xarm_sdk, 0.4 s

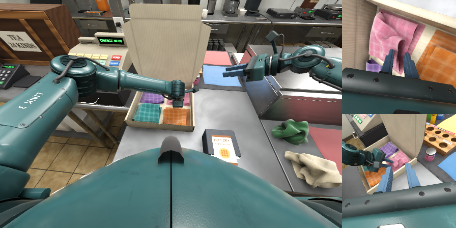R 529 -233 234, 49 73 -48, 83 -55 0, 30. L 566 -40 37, 57 -9 -82, -82 -3 -57, 22. Base. Head 0 52. Camera 104 0 497, 62 0 -79, 0 -100 0
right.set_servo_cartesian([528.9, -232.6, 234.1, 179.9, -61.4, 56.5])
right.set_gripper_position(232)
left.set_servo_cartesian([565.9, -39.5, 37.1, -145.0, -4.9, -91.6])
left.set_gripper_position(173)
base.move(0.0, 0.0, 0.0)
head.move(0.0, 52.0)

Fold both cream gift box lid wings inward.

right.set_servo_cartesian([528.9, -232.4, 234.4, 179.9, -61.4, 56.6])
left.set_servo_cartesian([549.1, -33.0, 54.0, -145.0, -4.9, -91.6])
base.move(-0.2, 0.0, 0.0)
head.move(-0.1, 51.9)
